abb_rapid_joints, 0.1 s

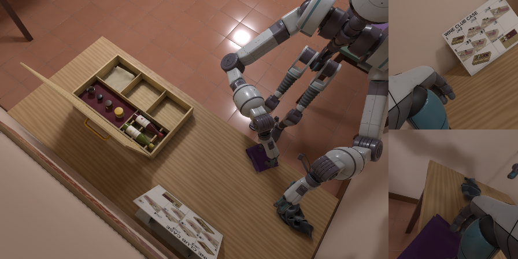R joints 67 29 -52 102 59 -69 -10, 689 21 870, 0 1 -100, 46 89 1, 58, tips 21 19 153, 30 97 154, 6 97 154. L joints 76 27 -36 88 32 -81 26, 897 171 1025, 7 -1 -100, -99 10 -7, 75, tips 21 -10 153, 30 -105 155, 5 -106 154. Torso joints 481. Base. Camera 1336 -141 2197, -37 -17 -91, -58 81 8
T_ROB_R: MoveAbsJ [67.0,29.5,-52.3,101.6,59.1,-68.8,-9.7], vmax, fine, tool0;
T_ROB_R: g_MoveTo 57.7;
T_ROB_R: Set_thumb [21.3,19.0,153.0];
T_ROB_R: Set_index [30.1,97.1,154.4];
T_ROB_R: Set_middle [5.8,97.1,154.4];
T_ROB_L: MoveAbsJ [75.7,27.1,-35.5,88.4,32.2,-81.4,25.9], vmax, fine, tool0;
T_ROB_L: g_MoveTo 75.0;
T_ROB_L: Set_thumb [21.0,-10.1,153.2];
T_ROB_L: Set_index [29.9,-105.3,154.9];
T_ROB_L: Set_middle [5.4,-105.8,154.5];
Set_torso [481.4];
Set_base [0.0,0.0,0.0];

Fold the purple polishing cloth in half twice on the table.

T_ROB_R: MoveAbsJ [65.7,29.7,-52.3,103.5,54.7,-69.1,-3.9], vmax, fine, tool0;
T_ROB_R: g_MoveTo 58.0;
T_ROB_R: Set_thumb [21.4,18.7,153.0];
T_ROB_R: Set_index [30.1,96.4,154.3];
T_ROB_R: Set_middle [5.9,96.9,154.3];
T_ROB_L: g_MoveTo 75.2;
T_ROB_L: Set_thumb [21.1,-10.3,153.2];
T_ROB_L: Set_index [29.9,-105.2,154.9];
T_ROB_L: Set_middle [5.5,-105.5,154.5];
